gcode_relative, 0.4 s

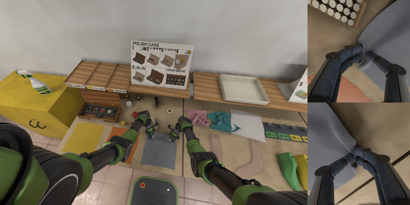R 482 -96 816, 0 0 -100, 70 -71 0, 0, tips 0 -18 144, 12 -2 144, -12 -2 145. L 489 96 816, 0 -1 -100, -71 -71 1, 11, tips 0 26 145, 12 -2 146, -12 -1 145. Base. Camera 107 10 1811, 59 9 -80, 14 -99 0

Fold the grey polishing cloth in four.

T1 G91 G1 X-0.1 Y-0.3 Z-0.2
T1 M100 (thumb) 0.0 1.7 -0.6
T2 G91 G1 X0.0 Y0.0 Z0.0 A0.0 B0.0 C0.0 S0.0
T2 M100 (thumb) 0.0 -3.1 -1.0
T2 M100 (index) 0.0 3.2 -0.9
T2 M100 (middle) 0.0 3.1 -0.9
